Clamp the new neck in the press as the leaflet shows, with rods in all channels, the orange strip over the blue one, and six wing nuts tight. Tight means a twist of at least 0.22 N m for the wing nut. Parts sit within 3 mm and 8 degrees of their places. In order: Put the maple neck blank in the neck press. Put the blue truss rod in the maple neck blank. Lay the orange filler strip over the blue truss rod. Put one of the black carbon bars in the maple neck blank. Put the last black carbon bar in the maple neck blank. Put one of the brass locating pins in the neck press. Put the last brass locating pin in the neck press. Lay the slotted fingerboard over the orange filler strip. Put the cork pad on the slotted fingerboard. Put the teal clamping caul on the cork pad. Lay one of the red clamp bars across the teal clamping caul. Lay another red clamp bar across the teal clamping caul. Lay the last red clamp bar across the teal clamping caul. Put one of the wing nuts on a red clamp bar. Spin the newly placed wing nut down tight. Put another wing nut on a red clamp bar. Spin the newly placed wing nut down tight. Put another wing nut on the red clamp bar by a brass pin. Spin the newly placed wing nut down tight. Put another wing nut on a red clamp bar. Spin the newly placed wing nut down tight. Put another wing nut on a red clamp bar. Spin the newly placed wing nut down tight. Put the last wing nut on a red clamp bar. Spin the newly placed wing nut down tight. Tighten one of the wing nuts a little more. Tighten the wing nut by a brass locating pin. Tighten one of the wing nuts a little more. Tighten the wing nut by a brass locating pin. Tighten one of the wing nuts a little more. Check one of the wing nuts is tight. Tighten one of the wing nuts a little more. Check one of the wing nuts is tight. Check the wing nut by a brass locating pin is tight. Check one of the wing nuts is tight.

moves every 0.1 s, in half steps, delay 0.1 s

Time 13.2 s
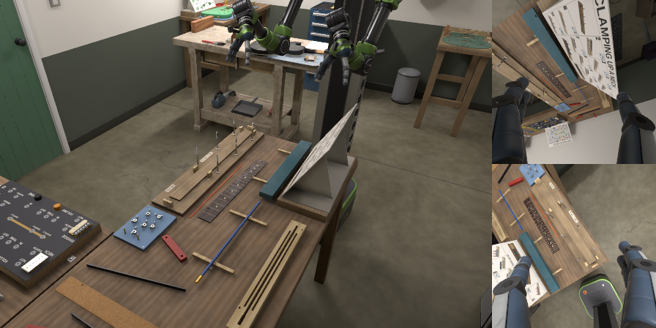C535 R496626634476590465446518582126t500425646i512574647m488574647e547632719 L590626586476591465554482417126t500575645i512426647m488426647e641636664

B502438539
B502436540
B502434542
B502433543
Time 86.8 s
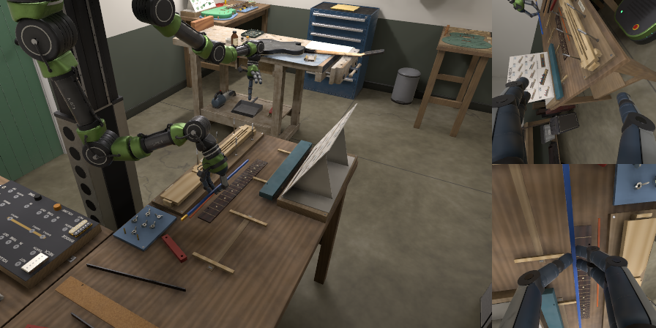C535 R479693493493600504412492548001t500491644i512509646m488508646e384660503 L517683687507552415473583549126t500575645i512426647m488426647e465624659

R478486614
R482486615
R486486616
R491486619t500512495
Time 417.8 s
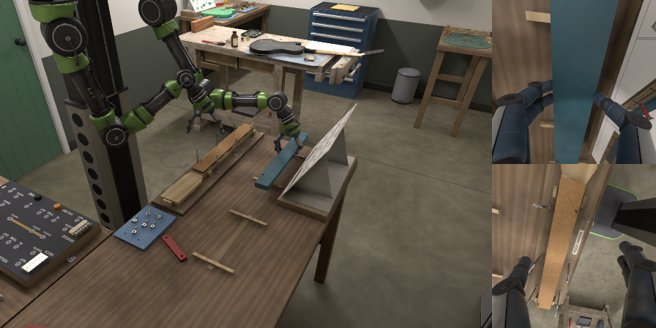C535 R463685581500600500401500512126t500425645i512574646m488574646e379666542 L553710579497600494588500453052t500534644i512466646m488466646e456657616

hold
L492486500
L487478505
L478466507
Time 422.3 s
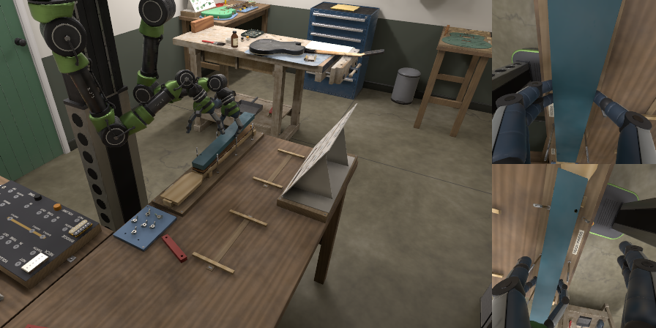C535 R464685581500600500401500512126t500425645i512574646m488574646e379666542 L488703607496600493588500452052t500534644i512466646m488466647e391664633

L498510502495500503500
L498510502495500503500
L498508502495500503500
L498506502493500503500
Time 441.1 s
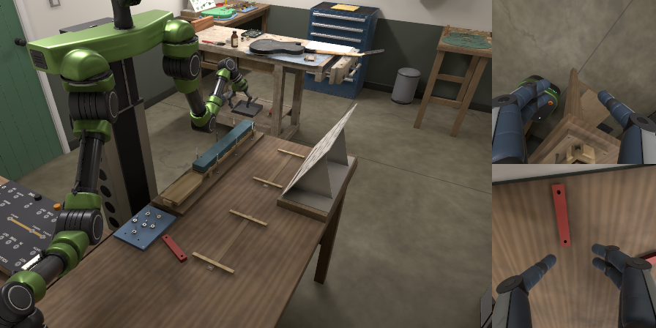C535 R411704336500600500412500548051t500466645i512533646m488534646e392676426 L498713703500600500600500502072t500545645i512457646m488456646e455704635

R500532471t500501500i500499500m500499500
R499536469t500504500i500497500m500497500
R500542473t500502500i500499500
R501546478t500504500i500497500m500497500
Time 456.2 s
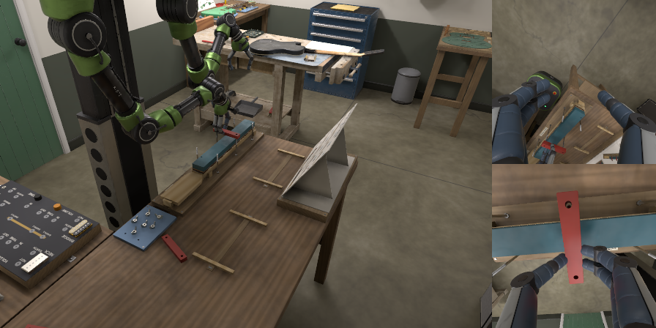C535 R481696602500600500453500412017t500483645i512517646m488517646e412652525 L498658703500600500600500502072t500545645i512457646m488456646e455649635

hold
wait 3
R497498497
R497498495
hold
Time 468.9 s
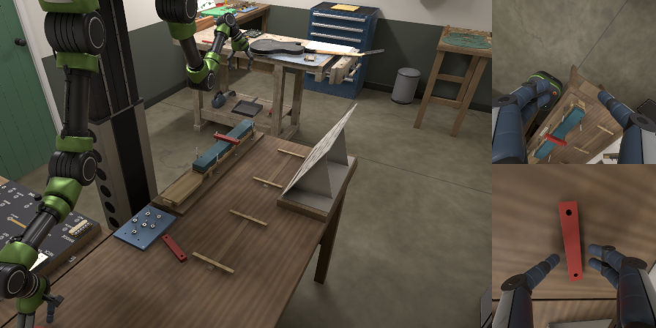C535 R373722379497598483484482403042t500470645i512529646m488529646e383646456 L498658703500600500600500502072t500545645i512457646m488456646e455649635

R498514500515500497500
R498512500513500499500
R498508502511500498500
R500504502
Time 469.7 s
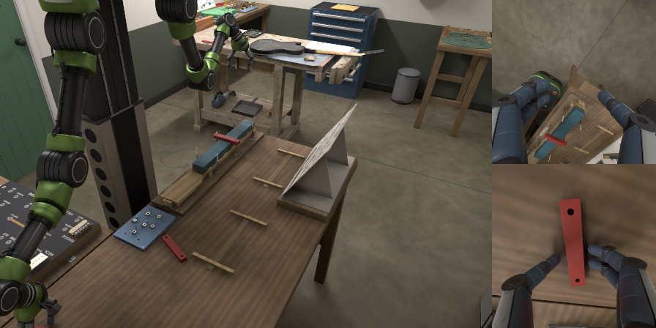C535 R373725380499600494484494401041t500471645i512529646m488529646e381640446 L498658703500600500600500502072t500545645i512457646m488456646e455649635

Rt500500501i500499500m500499500
Rt500504500i500495500m500496500
hold
Rt500505500i500495500m500496500
Rt500505500i500495500m500496500
Ri500495500m500496500
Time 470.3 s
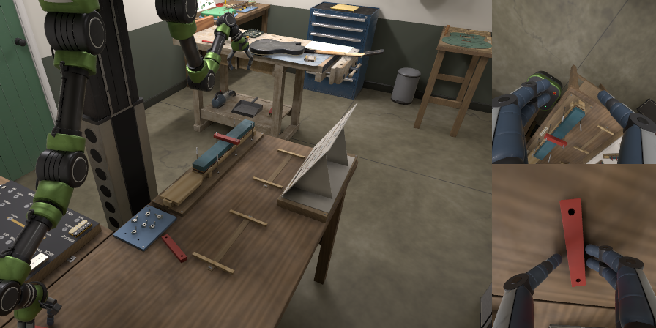C535 R373725380499600494484494401034t500474645i512525646m488526646e381640446 L498658703500600500600500502072t500545645i512457646m488456646e455649635

Rt500505500i500495500m500496500
Rt500505500i500499500m500496500
Ri500501500m500496500
Rt500504500m500496500
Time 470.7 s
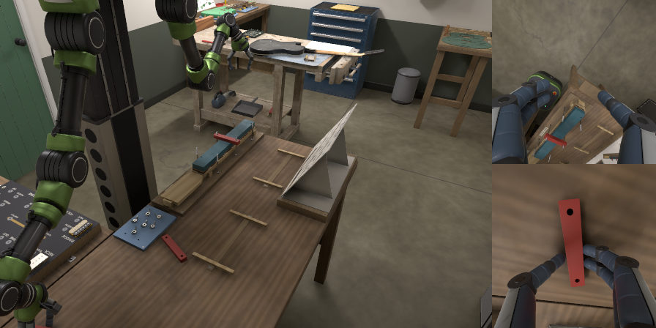C535 R373725380499600494484494401025t500479645i512521647m488521646e381640446 L498658703500600500600500502072t500545645i512457646m488456646e455649635

Rt500504500m500501500
Rt500502500i500498500m500499500
Rt500511495i500490497m500491497
Rt500519490i500482494m500482493
Rt500524487i500480492m500478491
Rt500522489
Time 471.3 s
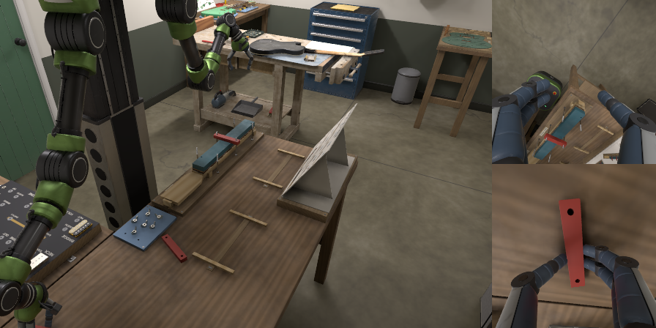C535 R373726380499600494484494401019t500484644i512520646m488519646e381640446 L498658703500600500600500502072t500545645i512457646m488456646e455649635

hold
hold
R499492504494500501500
R501484506487500503500
R502474511477500503500
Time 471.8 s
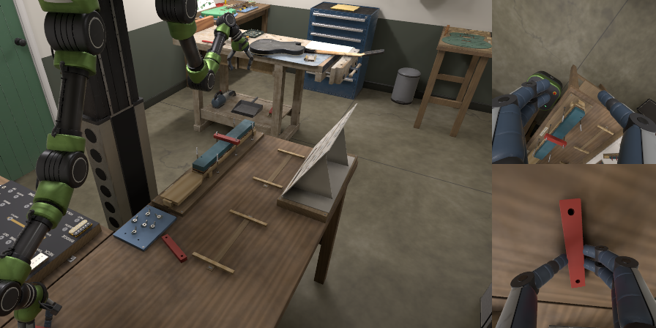C535 R373725379499600493484493401018t500484644i512519646m488519646e381641447 L498658703500600500600500502072t500545645i512457646m488456646e455649635

R505468513470500505500
R518466520466498507500
R535468525465498508500
R569472528467496509500
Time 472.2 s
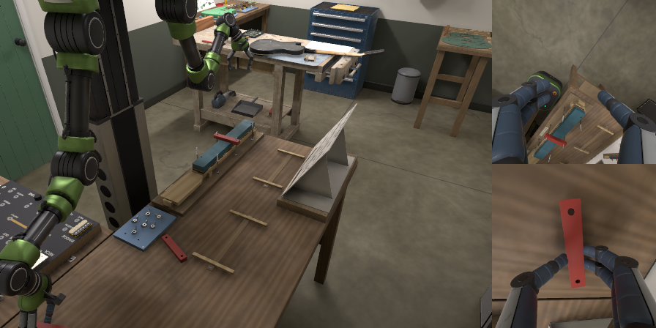C535 R374721381496597478485478404018t500484644i512519646m488519646e384649461 L498658703500600501600500502072t500545645i512457646m488456646e455649635

R598476529469496509500
R616472533472496508500
R619466537472496508500
R614458549470496504500
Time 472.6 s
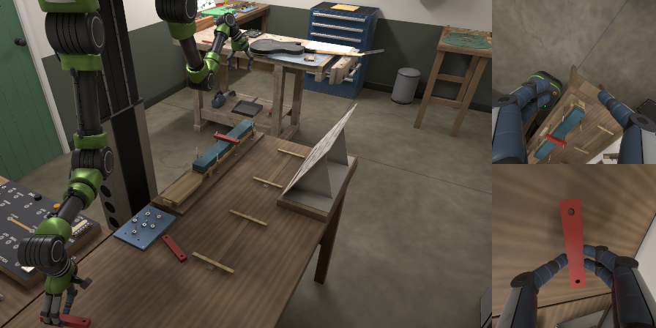C535 R388716385491591461489460409018t500484644i512519646m488519646e389655477 L498658703500600501600500502072t500545645i512457646m488456646e455649635

R610452558471496502500
R601448568472496498500
R592446574475496494500
R584454589483500494500
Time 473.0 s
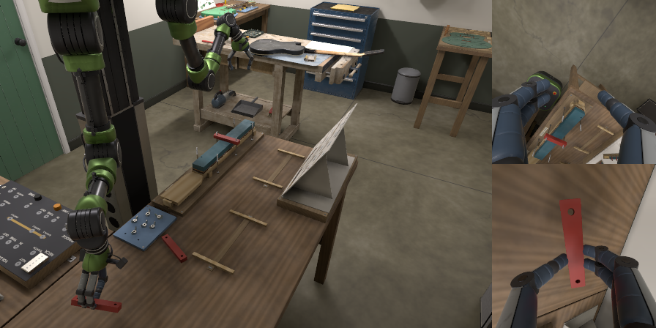C535 R407709394490583446492445417018t500484644i512519646m488519646e390658493 L498658703500600501600500502072t500545645i512457646m488456646e455649635

R580462600493504496500
R576472610500506498500
R570480615505506497500
R566484616507508497500
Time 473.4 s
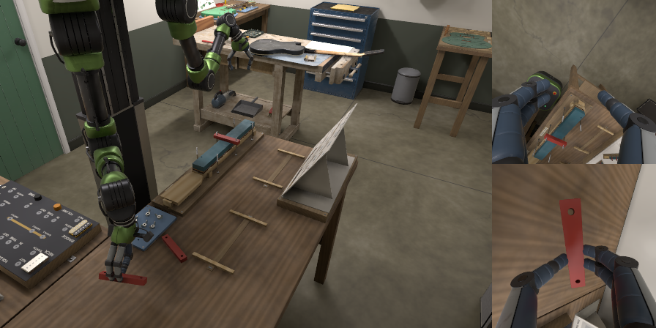C535 R422702410491579440489439421018t500484644i512519646m488519646e386658505 L498658703500600500600500502072t500545645i512457646m488456646e455649635

R564486617507508497500
R562488617507508497500
R562492617507506497500
R562492617507506497500t500521491i500480492
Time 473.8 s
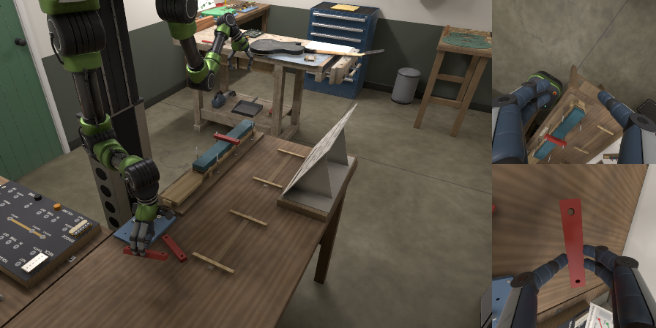C535 R433699429489581443485442420018t500484644i512519646m488519646e380657510 L498658703500600500600500502072t500545645i512457646m488456646e455649635

R562490617506508499500
R562488617506508499500
R564488617507508497500
R561488619511508496500
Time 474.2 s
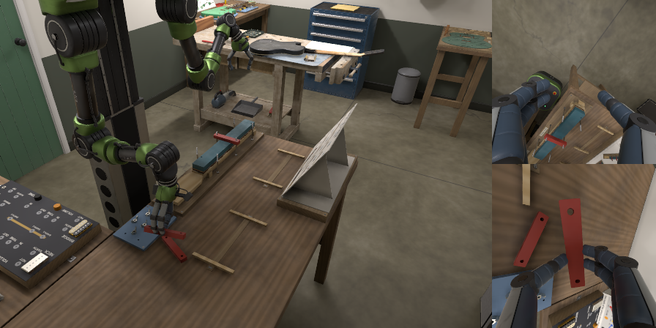C535 R443697449487583445482444420018t500484644i512519646m488519646e375657509 L498658703500600500600500502072t500545645i512457646m488456646e455649635

R559484620513510495500
R548484624516510493500
R537484625516510493500
R528486629518510494500
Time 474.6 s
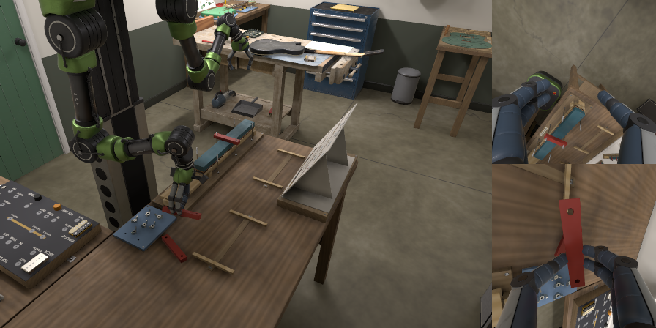C535 R453695470486586451476449418018t500484644i512519646m488519646e376657504 L498658703500600500600500502072t500545645i512457646m488456646e455649635

R524484631517510496500
R520486630517510496500
R517488631517510496500
R516492629518510494500
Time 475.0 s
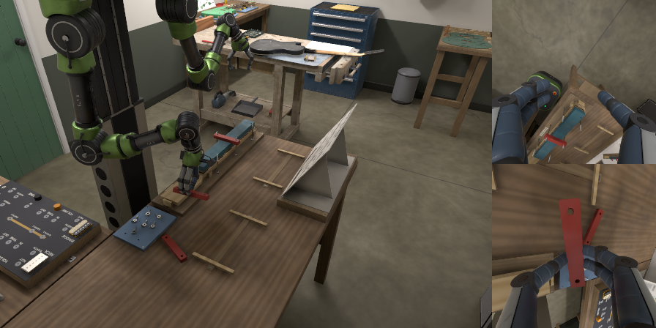C535 R458692492486590459470456415018t500484644i512519646m488519646e377657501 L498658703500600500600500502072t500545645i512457646m488456646e455649635

R514494628518510494500
R509496629520510492500
R505498630523510491500
R499502631525510489500
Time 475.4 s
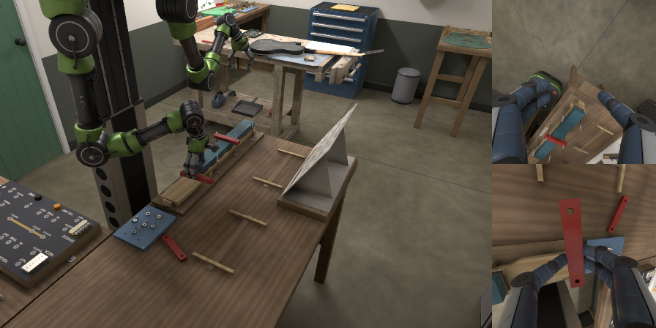C535 R460691514487594468464465413018t500484644i512519646m488519646e380658499 L498658703500600500600500502072t500545645i512457646m488456646e455649635

R493506630525510487500
R487506630528508486500
R483508629528508486500
R490508623523508489500
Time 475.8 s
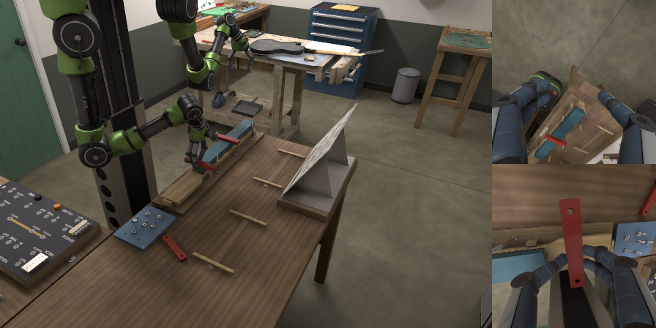C535 R460692536492598481457480412018t500484644i512519646m488519646e381658497 L498658703500600500600500502072t500545645i512457646m488456646e455649635

R498508615518506492500
R509506596512504494500
R511504576
R510502547
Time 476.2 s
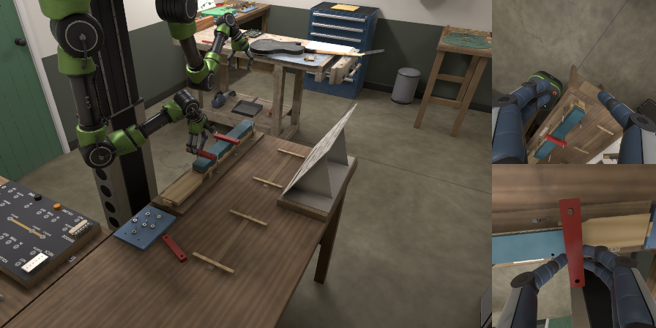C535 R459693556497600492453492412018t500484644i512519646m488519646e383658497 L498658703500600500600500502072t500545645i512457646m488456646e455649635

R505502524502500498500
R501500506
hold
hold
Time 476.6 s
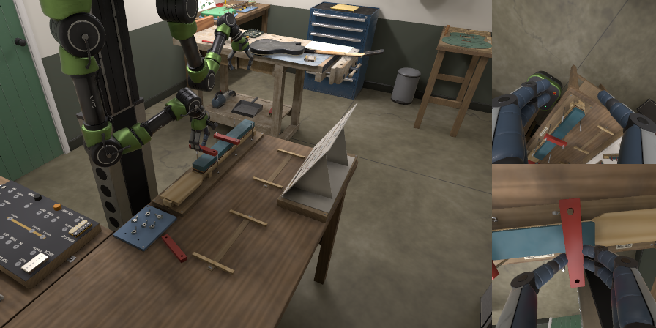C535 R460694562498600494453493412018t500484644i512519646m488519646e386658499 L498658703500600500600500502072t500545645i512457646m488456646e455649635

hold
hold
R502500502
R503500505
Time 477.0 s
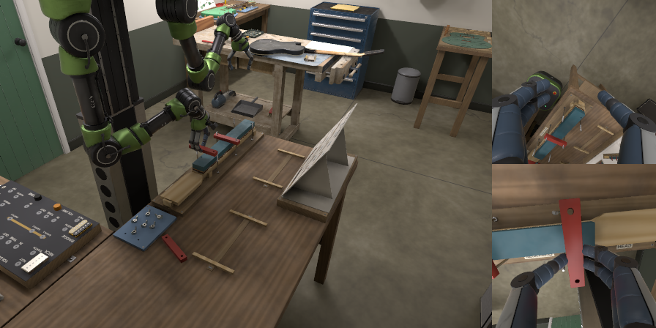C535 R460694562498600494453494412018t500484644i512519646m488519646e386658499 L498658703500600500600500502072t500545645i512457646m488456646e455649635

R506500512
R509502516
R510504521
R512506521
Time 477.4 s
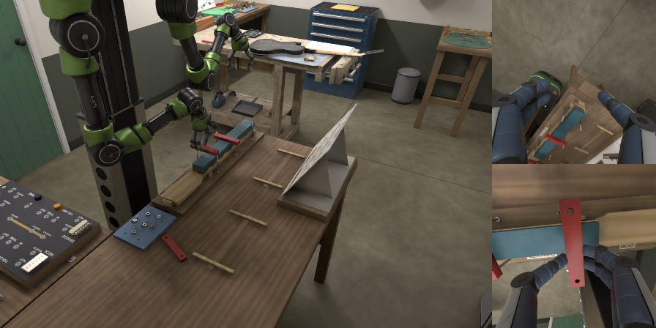C535 R462694564498600494453493412018t500484644i512519646m488519646e388658500 L498658703500600500600500502072t500545645i512457646m488456646e455649635

R511506517
R508506512
R505506507
hold
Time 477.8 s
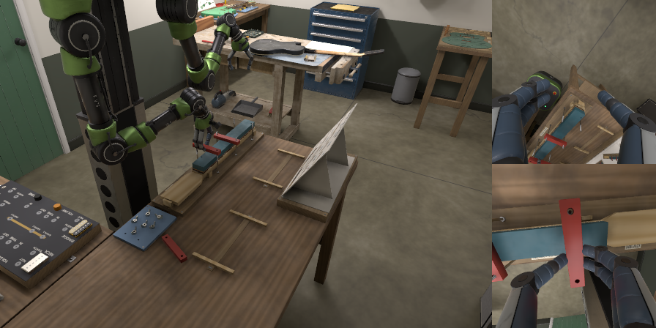C535 R463696567498600494453493412018t500484644i512519646m488519646e390658502 L498658703500600500600500502072t500545645i512457646m488456646e455649635

R498502500
hold
R497500497502500500500
Rt500521491m500479491
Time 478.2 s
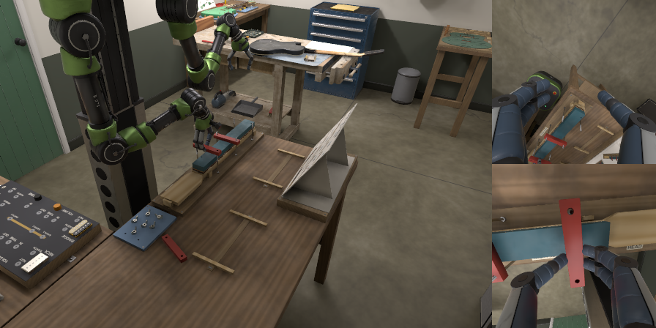C535 R463696568498600494453494412018t500484644i512519646m488519646e391658502 L498658703500600500600500502072t500545645i512457646m488456646e455649635

hold
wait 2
R498500500
R498502498
R497504497498500498500
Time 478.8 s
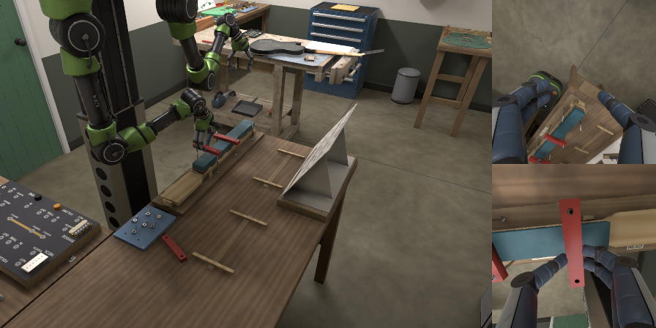C535 R463696567497600495453494412018t500483644i512518646m488518646e390658502 L498658703500600500600500502072t500545645i512457646m488456646e455649635

R497506497
R497506497
R498506498
R500506498
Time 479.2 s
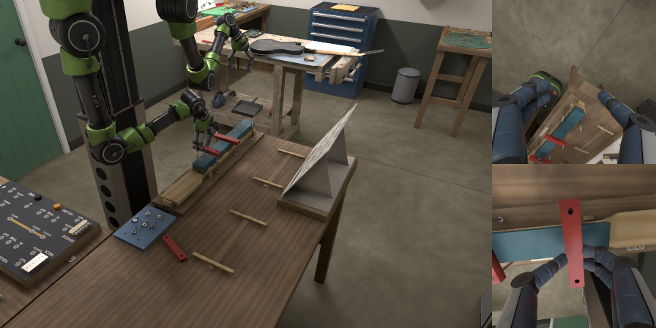C535 R463697567498600494453494412018t500483644i512518646m488518646e390658502 L498658703500600500600500502072t500545645i512457646m488456646e455649635

R498506500
R498508500
R498510500
R498512500
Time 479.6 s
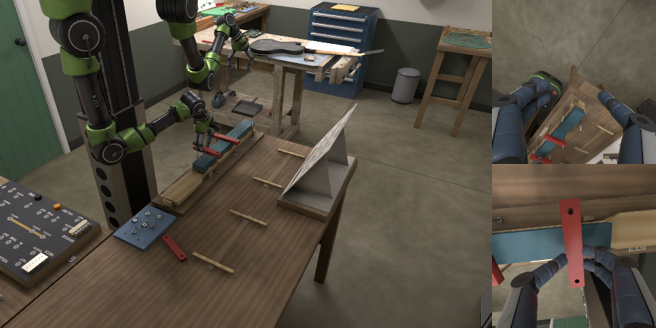C535 R463699567498600494453494412018t500483644i512518646m488518646e390658502 L498658703500600500600500502072t500545645i512457646m488456646e455649635

R498512498
R498512498
R498514498
R498514498
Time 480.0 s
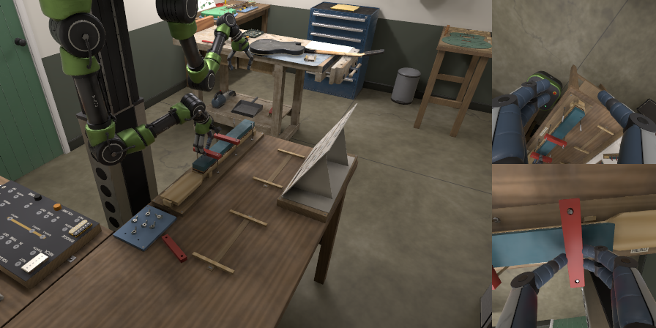C535 R463701567498600494453494412018t500483644i512518646m488518646e389658502 L498658703500600500600500502072t500545645i512457646m488456646e455649635

R497512497
R498510498
R498510498
R498510500
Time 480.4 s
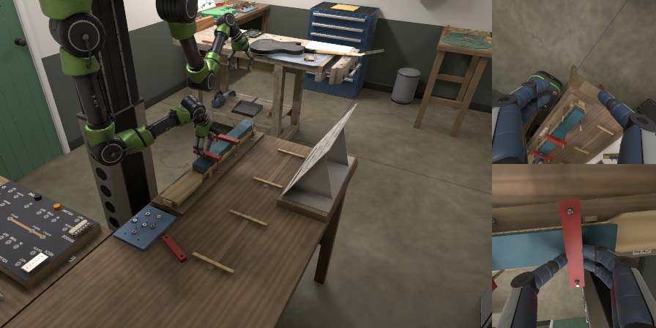C535 R463703567498600494453494412018t500483644i512518646m488518646e389658501 L498658703500600500600500502072t500545645i512457646m488456646e455649635

R498510500
R498508500
R498506500
R498498500
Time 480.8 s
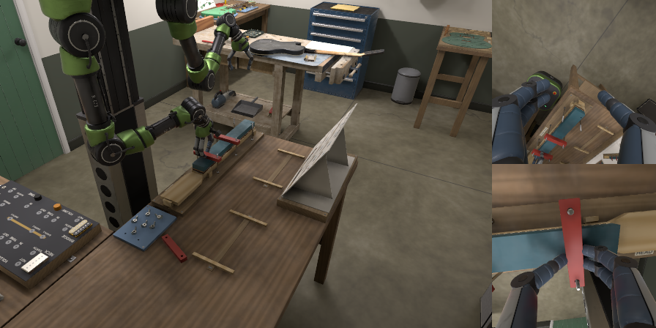C535 R463705567499600494453494412018t500484644i512518646m488518646e389658501 L498658703500600500600500502072t500545645i512457646m488456646e455649635

hold
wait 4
R497500497t500518493i500484494m500482493
Rt500508498i500493498m500492498
Rt500499500i500501500m500501500
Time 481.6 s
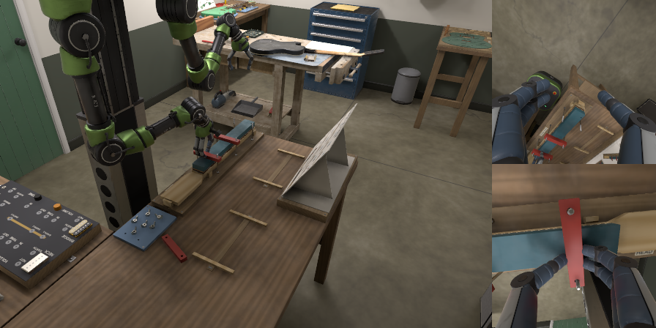C535 R463705567499600494453494412018t500483644i512518646m488518646e389658501 L498658703500600500600500502072t500545645i512457646m488456646e455649635

Rt500498500i500502500m500502500
Rt500496500i500505500m500505500
Rt500495500i500505500m500505500
Rt500489500i500508500m500508500
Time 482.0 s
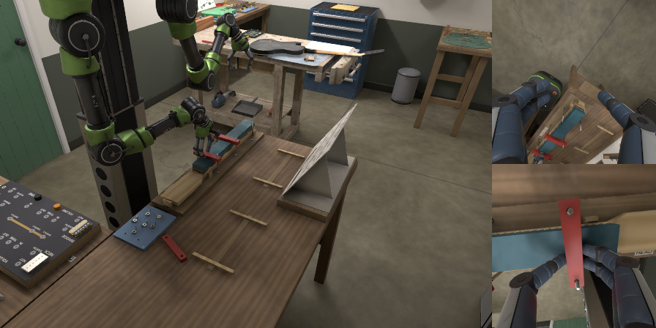C535 R463705567498600494453494412022t500481644i512521646m488521646e389658501 L498658703500600500600500502072t500545645i512457646m488456646e455649635

Rt500487501i500507501m500507501
Rt500487501
Rt500489501
Rm500502500
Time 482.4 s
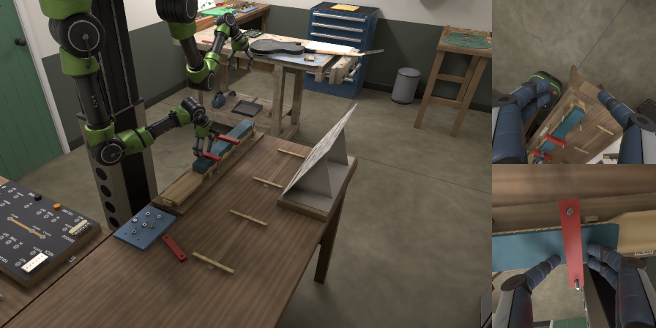C535 R463704567499600494453494412041t500470645i512528647m488528646e389658501 L498658703500600500600500502072t500545645i512457646m488456646e455649635

Ri500501500
hold
Rt500498501
hold
Rt500500501
Rt500500501
R498496498t500501501
R498478498t500501501
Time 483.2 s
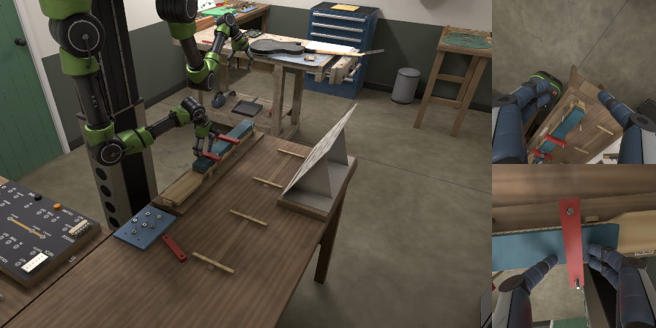C535 R463704567499600494453494412045t500467646i512529647m488529646e389658501 L498658703500600500600500502072t500545645i512457646m488456646e455649635

R496456491t500502500
R491434475t500503500
R483434449502502500500t500502499
R476456417502506500500
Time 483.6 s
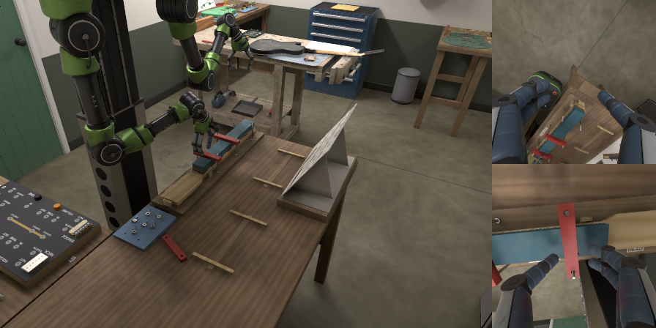C535 R463697565499600494453494412043t500469646i512529647m488529646e389658501 L498658703500600500600500502072t500545645i512457646m488456646e455649635

R474480389502510500500
R476496373502512498500
R481504368504514499500
R487510370502512498500
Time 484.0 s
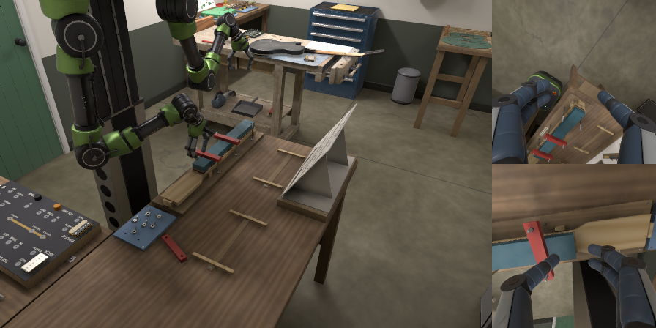C535 R459693547499600496448496415042t500469645i512529647m488529646e378657495 L498658703500600500600500502072t500545645i512457646m488456646e455649635

R491514371502512498500
R491514371502512498500
R489512370502512498500
R489514370502512498500
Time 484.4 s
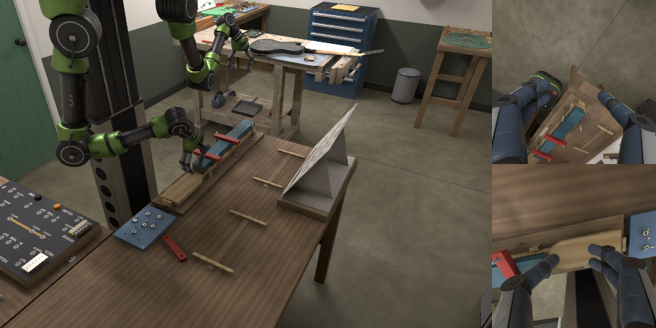C535 R458695525499600499442499419042t500469645i512529647m488529646e366655496 L498658703500600500600500502072t500545645i512457646m488456646e455649635

R487516370500512498500
R482522371500514498500
R480526372498516500500
R478532374498518502500
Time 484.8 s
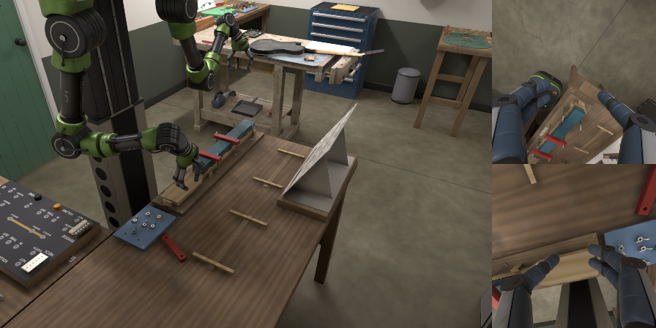C535 R455698504500600501436501423042t500469645i512529647m488529646e360654505 L498658703500600500600500502072t500545645i512457646m488456646e455649635

R475536375498518502500
R475540377498518500500
R474544379498516500500
R476550380498516502500
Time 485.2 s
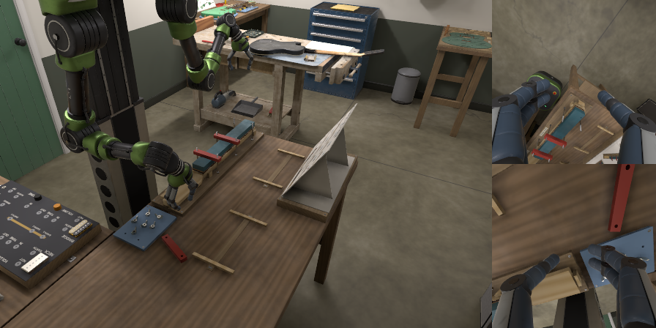C535 R452704484500600501428501430042t500469645i512529647m488529646e364654514 L498658703500600500600500502072t500545645i512457646m488456646e455649635

R477554384498514502500
R477560394498512502500
R476560406
R480554426
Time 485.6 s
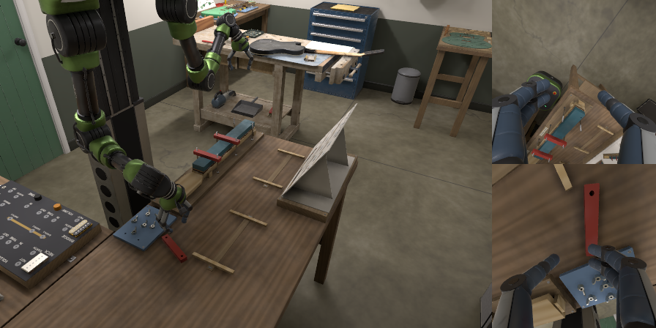C535 R448713465500600501423501436042t500469645i512529647m488529646e373656516 L498658703500600500600500502072t500545645i512457646m488456646e455649635

R484542445
R491524469
hold
hold
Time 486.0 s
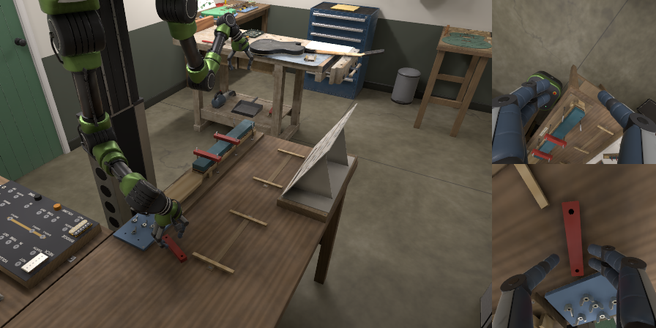C535 R446720457500600500423500437042t500469645i512529647m488529646e379657513 L498658703500600500600500502072t500545645i512457646m488456646e455649635

R498500498
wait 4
R498500498
hold
hold
R497502497
R496506499
